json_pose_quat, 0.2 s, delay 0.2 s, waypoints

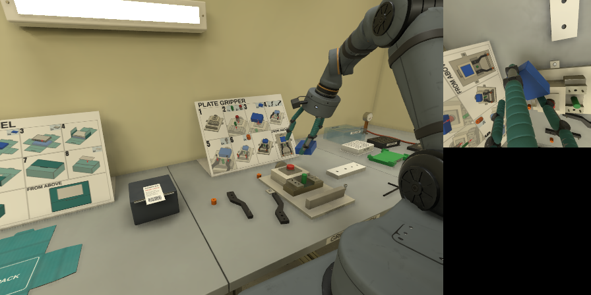R 560 -301 963, 37 7 -92, -78 -52 -35, 81. Base. Camera -21 238 1222, 88 -34 -34, -38 -93 -4
{"arm": {"position": [0.560, -0.301, 0.963], "rotation": [0.122, -0.859, 0.473, -0.150], "gripper": 0.081}, "base": [0.000, 0.000, 0.000]}

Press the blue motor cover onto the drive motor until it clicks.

{"arm": {"position": [0.541, -0.258, 0.972], "rotation": [0.099, -0.796, 0.568, -0.186], "gripper": 0.072}}
